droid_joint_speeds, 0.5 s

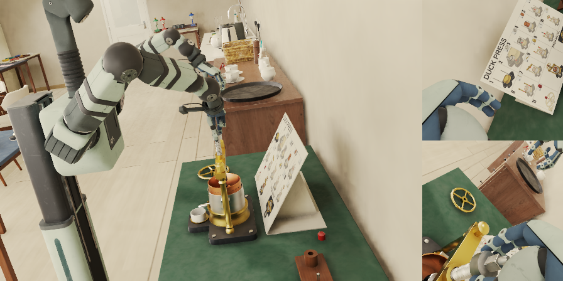R joints 137 20 43 105 8 -30 -69, 454 1 318, -1 0 -100, 13 99 0, 24, tips 12 20 104, 20 57 106, 5 57 105, -9 35 49. L joints 167 72 36 106 67 -21 -80, 453 371 380, 0 0 -100, -91 42 0, 44, tips 13 -11 105, 20 -67 105, 6 -68 105, -8 -34 56. Torso joints 727. Base. Camera 517 -1233 759, -6 94 -34, 99 1 -15

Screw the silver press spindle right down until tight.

[0.34, -0.40, 0.20, 0.45, 0.86, 0.96, 2.18, 0.88, 0.000, 0.000, 0.000, 0.000, 0.000, 0.000, 0.000, 0.000, 0.000, 0.000, 0.002, -0.003, 0.00, 0.00, 0.00, 0.00, 0.00, 0.00, 0.00, 0.46, 0.000, 0.000, 0.000, 0.000, 0.000, 0.000, 0.000, 0.000, 0.000, 0.000, 0.000, 0.000, 0.000, 0.000, 0.000, 0.000]
